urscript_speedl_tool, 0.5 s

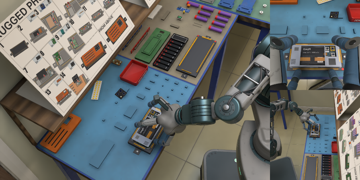R -5 989 564, -55 77 33, 83 45 34, 116, tips 0 -68 158, 67 0 159, 0 67 159, -67 0 158. Base. Camera 1061, -6 81 58, 100 8 0

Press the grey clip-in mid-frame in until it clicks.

speedl(in_tool([0.075, -0.068, 0.029, 0.00, 0.00, 0.00]), a=5)
rq_move(41)
set_thumb([0.000, 0.000, 0.000])
set_index([0.000, 0.000, 0.000])
set_middle([0.000, 0.000, 0.000])
set_ring([0.000, 0.000, 0.000])
set_base([0.000, 0.000, 0.000])
